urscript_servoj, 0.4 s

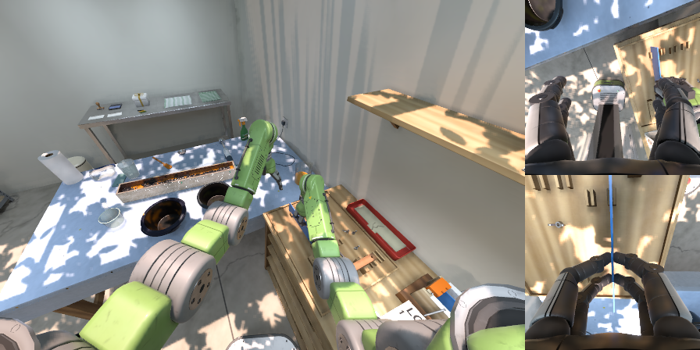R joints 2 9 39 56 132 128 21, 571 -231 108, 2 -5 -100, -35 94 -5, 0, tips 18 -6 145, 18 7 146, -18 7 146, -18 -6 146. L joints -23 66 -12 63 109 160 -138, 636 -38 293, 0 0 -100, 0 -100 0, 126, tips 18 74 147, 18 -74 147, -18 -74 147, -18 74 147. Torso joints 839. Base. Camera 118 -6 841, 73 -4 -69, -6 -100 0
servoj([0.0405, 0.1649, 0.6735, 0.9699, 2.2958, 2.2294, 0.3669]) # right
rq_move(255) # right
set_thumb([0.018, -0.006, 0.145]) # right
set_index([0.018, 0.007, 0.146]) # right
set_middle([-0.018, 0.007, 0.146]) # right
set_ring([-0.018, -0.006, 0.146]) # right
servoj([-0.4022, 1.1555, -0.2040, 1.0933, 1.9047, 2.7966, -2.4045]) # left
rq_move(0) # left
set_thumb([0.018, 0.074, 0.147]) # left
set_index([0.018, -0.074, 0.147]) # left
set_middle([-0.018, -0.074, 0.147]) # left
set_ring([-0.018, 0.074, 0.147]) # left
set_torso([0.839])
set_base([0.000, 0.000, 0.0000])

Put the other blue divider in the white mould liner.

servoj([0.0394, 0.1579, 0.7060, 0.9697, 2.2681, 2.2726, 0.3393]) # right
set_thumb([0.019, 0.009, 0.137]) # right
set_index([0.018, -0.018, 0.132]) # right
set_middle([-0.018, -0.017, 0.132]) # right
set_ring([-0.018, 0.019, 0.132]) # right
servoj([-0.4023, 1.1551, -0.2038, 1.0940, 1.9037, 2.7977, -2.4055]) # left
set_base([0.000, 0.000, 0.0001])
